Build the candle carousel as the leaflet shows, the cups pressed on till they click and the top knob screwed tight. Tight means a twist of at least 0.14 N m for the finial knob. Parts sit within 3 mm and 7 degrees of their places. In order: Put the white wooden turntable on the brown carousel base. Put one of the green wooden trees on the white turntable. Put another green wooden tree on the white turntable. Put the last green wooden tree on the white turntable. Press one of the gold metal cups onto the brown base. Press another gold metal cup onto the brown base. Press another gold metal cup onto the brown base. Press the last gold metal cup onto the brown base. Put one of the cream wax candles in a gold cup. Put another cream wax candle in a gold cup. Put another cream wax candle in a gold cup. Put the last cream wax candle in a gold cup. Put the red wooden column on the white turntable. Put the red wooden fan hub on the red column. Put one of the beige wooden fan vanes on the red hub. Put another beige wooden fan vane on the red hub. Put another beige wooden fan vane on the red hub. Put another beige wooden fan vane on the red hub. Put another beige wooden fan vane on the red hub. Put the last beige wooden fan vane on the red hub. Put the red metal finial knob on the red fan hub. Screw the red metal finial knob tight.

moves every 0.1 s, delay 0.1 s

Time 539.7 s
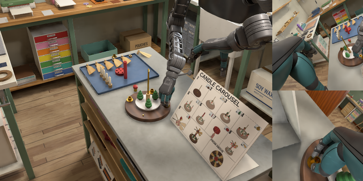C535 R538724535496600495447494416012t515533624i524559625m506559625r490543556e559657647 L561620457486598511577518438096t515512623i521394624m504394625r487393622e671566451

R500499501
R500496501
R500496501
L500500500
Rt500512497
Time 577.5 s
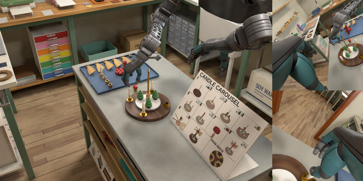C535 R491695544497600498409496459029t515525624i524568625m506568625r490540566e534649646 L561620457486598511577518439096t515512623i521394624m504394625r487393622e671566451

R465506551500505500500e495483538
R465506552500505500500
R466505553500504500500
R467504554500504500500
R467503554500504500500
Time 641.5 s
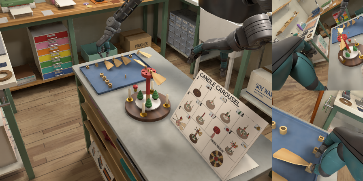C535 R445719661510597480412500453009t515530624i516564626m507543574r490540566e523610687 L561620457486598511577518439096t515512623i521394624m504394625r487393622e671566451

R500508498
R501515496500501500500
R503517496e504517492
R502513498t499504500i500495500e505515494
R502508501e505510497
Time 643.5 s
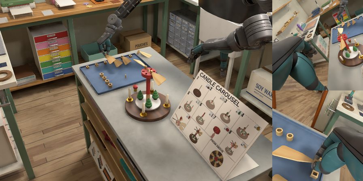C535 R449711654511598482414500449000t515536624i516555626m507544568r490541560e527605693 L560620457486598511577518439096t515512623i521394624m504394625r487393622e671566451

R531469450499473499500
R531471450499469499500
R532473449499467499500
R532474450499467499500
R532473449499467499500
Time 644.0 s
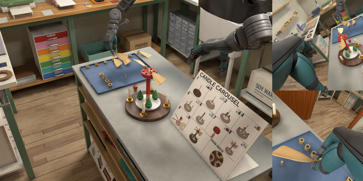C535 R465695628518598488447500415000t515536624i516555626m507544567r490541560e527596696 L561620457486598511577518438096t515512623i521394624m504394625r487393622e671566451

R532473449499467499500
R533473448499467499500e486514484
R533473448499467499500
R531472448500467499500
R531473449500468499500
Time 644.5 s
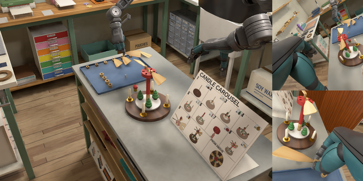C535 R482681602523597499502499400000t515536624i516555626m507544567r490541560e521602689 L561620457486598511577518438096t515512623i521394624m504394625r487393622e671566451

R532473448500468499500
R534474448500468499500
R536473447500468499500e475519448
R536473447500469499500e475514443
R534474448500470499500e478511438
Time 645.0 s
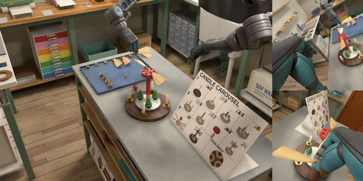C535 R499668576520597512557499418000t515536624i516555626m507544567r490541560e509614668 L561620457486598511577518438096t515512623i521394624m504394625r487393622e671566451

R533479449500475500500e483509437
R531487451500482500500e490508442
R525503461500489499500e497509455
R517517473500494499500
R509520487
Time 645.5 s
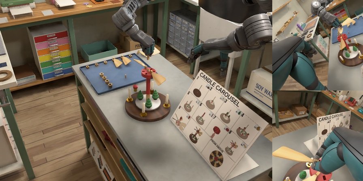C535 R514660551515597520584498446000t515536624i516555626m507544567r490541560e502618639 L560620457486598511577518438096t515512623i521394624m504394625r487393622e671566451

R504516495499499500500
R500508499
hold
hold
hold
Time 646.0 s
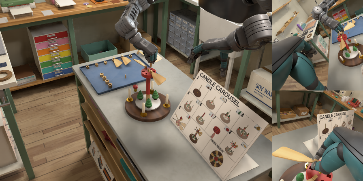C535 R517666548515597520585498448000t515536624i516555626m507544567r490541560e503621635 L561620457486598511577518438096t515512623i521394624m504394625r487393622e671566451

R500503500503502499500
R500506500506504497500
R500506499506505497500
R500505499504504497500
hold
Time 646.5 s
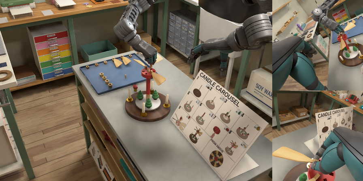C535 R517668548519595525583499444000t515536624i516555626m507544567r490541560e503622633 L561620457486598511577518439096t515512623i521394624m504394625r487393622e671566451

hold
hold
R500502500501500500500
R500504499
R500505499
R500506500
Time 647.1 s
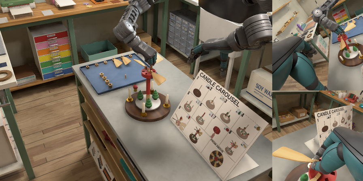C535 R517669547520594527582498443000t515536624i516555626m507544567r490541560e503622632 L561620457486598511577518438096t515512623i521394624m504394625r487393622e671566451

R500510501
R500512501
R500509500
hold
hold
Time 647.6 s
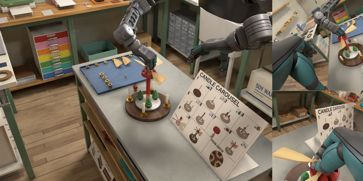C535 R517674548521594527582498443000t515536624i516555626m507544567r490541560e504624632 L561620457486598511577518438096t515512623i521394624m504394625r487393622e671566451

hold
R500500500t501503499i501497499
Rt499500500i500499500
R500499500t500498500i500502500
Rt500496500i499504500
R499498499t500494500i499507499m500500502r500500502
R499495498t500496500r500499504
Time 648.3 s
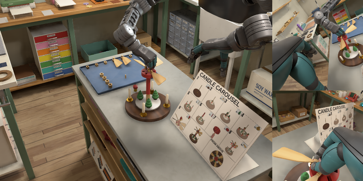C535 R517673548520594526582499443001t515534624i516557626m507543567r490541560e504624632 L561620457486598511577518439096t515512623i521394624m504394625r487393622e671566451

R497487496t500499500m500501504r500499505
R496480496t500499500i500503500
R494481503m500500502r500500502
R491488515500499500500i500501500m500500502r500500501
R486500534500497500500r500500501
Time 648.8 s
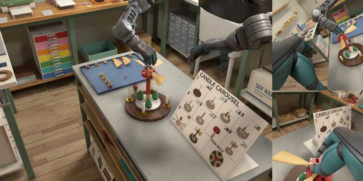C535 R515667547520594526582498443009t515530624i516564625m507544571r490540565e503622632 L560620457486598511577518438096t515512623i521394624m504394625r487393622e671566451

R483510549500494500500m500500502e499493536
R482518557500490500500
R482520557500487500500
R482523557500484500500
R482523558500483501500
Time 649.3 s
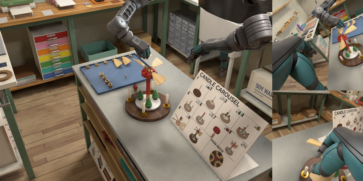C535 R507672570516595528589498454010t515530624i515564625m507544574r490540566e504619648 L561620457486598511577518439096t515512623i521394624m504394625r487393622e671566451

R482522559500483501500
R482521558500483501500
R482520558500482500500
R482521558500482500500e505489523
R482522558500483501500e505488522
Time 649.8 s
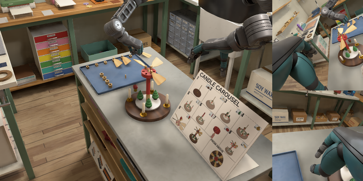C535 R497683601506595530599499483010t515530624i515564625m507544574r490540566e507616662 L561620457486598511577518439096t515512623i521394624m504394625r487393622e671566451

R481523558500483501500
R483524557500483500500
R483524557500483500500
R483523556499482501500
R482522556499482501500
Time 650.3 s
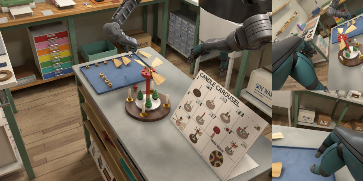C535 R488695631497595530599499513010t515530624i515564625m507544574r490540566e511611673 L561620457486598511577518439096t515512623i521394624m504394625r487393622e671566451

R482522556499483500500
R481523557500484500500
R482525554500487500500
R485526549500490501500
R489527536500494501500
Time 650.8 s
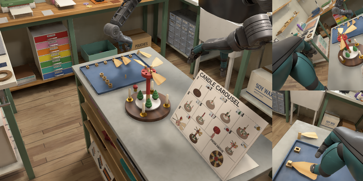C535 R479707660489596527591499541010t515530624i515564625m507544574r490540566e515609679 L561620457486598511577518439096t515512623i521394624m504394625r487393622e671566451

R493526524500496501500
R496522512
R498516507
R499508502500500500500
hold
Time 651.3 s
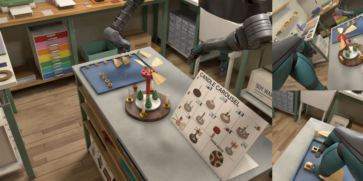C535 R475719672486596526588500547010t515530624i515564625m507544574r490540566e515613677 L561620457486598511577518439096t515512623i521394624m504394625r487393622e671566451

R500500499
hold
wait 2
R500507503e498501496
R499514506
R498516505
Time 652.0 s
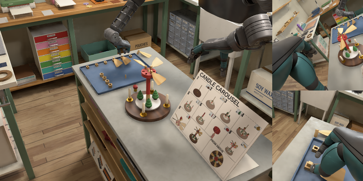C535 R475721672486596526589500547010t515530624i515564625m507544574r490540566e515614676 L560620457486598511577518438096t515512623i521394624m504394625r487393622e671566451

R499513504t500505500i500496500
R499508502
R499503502t500505500i500495500
R499501501t500505500i501495500
Rt500505500i501495500
